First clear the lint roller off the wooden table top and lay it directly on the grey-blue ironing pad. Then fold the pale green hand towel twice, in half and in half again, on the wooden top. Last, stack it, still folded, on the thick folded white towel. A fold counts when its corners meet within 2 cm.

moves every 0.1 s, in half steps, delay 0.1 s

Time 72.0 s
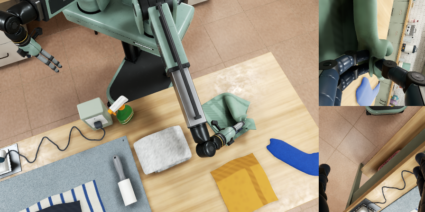C570 R374714381500600500591500459126t500425646i512574647m488574647e384663402 L586760322575541552534409523004t500512644i512490645m488491644e533729313

L484516498
hold
hold
hold
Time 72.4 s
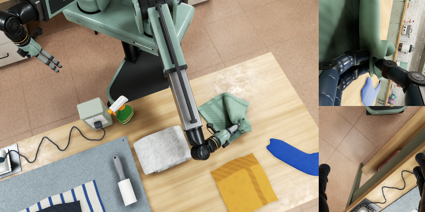C570 R374714381500600500591500459126t500425646i512574647m488574647e384663402 L583763321576538553531407521004t500512644i512490645m488491644e530733312

Lt500476486i500518492
Lt500483491i500511495m500510496
Lt500499498i500498500m500496500
Lt500511501i500488502m500487502
Lt500512501i500487502m500486502
Lt500512502i500488501m500487502
Lt500506501i500494501m500494501
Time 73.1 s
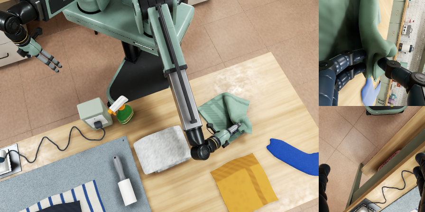C570 R374714381500600500591500459126t500425646i512574647m488574647e384663402 L583763321576538553531407521021t500519645i512481646m488482646e530733312

Lt500501500i500499500m500499500
L497496499t500504500i500496500m500496500
L488488492
L476476484
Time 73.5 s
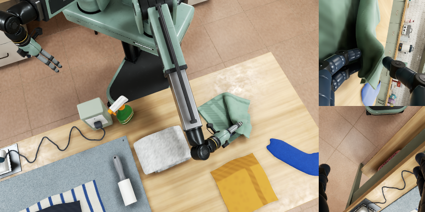C570 R374714381500600500591500459126t500425646i512574647m488574647e384663402 L583763321576538553531407521032t500525645i512476647m488476647e530733312

L463466476
L457458474499500503500t500502500i500499500m500499500
L462456480494502511500i500499500m500499500
L474456493488504520500
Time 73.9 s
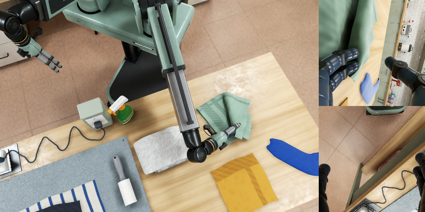C570 R374714381500600500591500459126t500425646i512574647m488574647e384663402 L578759317576538553532408521040t500529645i512472647m488472647e525729309

L486456508481508529500
L493454516479508534500
L497452519476510537500
L499452520476510537500
